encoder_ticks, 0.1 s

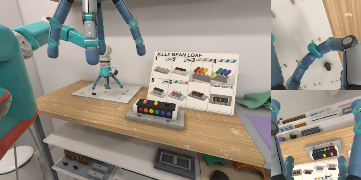R joints 108 29 -58 92 111 -106 2, 354 -3 327, 0 0 -100, 0 100 0, 126, tips 0 -73 123, 72 0 123, 0 72 123, -72 0 123. L joints 22 106 -40 114 -82 67 -74, 323 516 68, 0 0 -100, -8 -100 0, 9, tips 0 12 111, 85 0 117, 0 -11 112, -81 0 120. Torso joints 457. Base. Camera 381 -248 348, 13 92 -37, 99 -14 -1
3281,2375,1389,3096,3312,843,2071,126,0,-73,123,72,0,123,0,72,123,-72,0,123,2300,3253,1597,3347,1116,2805,1204,9,0,12,111,85,0,117,0,-11,112,-81,0,120,457,0,0,2048

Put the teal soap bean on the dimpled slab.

3280,2375,1388,3095,3312,843,2071,126,0,-73,123,72,0,123,0,72,123,-72,0,123,2376,3173,1628,3338,1085,2921,1369,0,0,8,109,81,0,119,0,-4,107,-80,0,120,456,0,0,2048
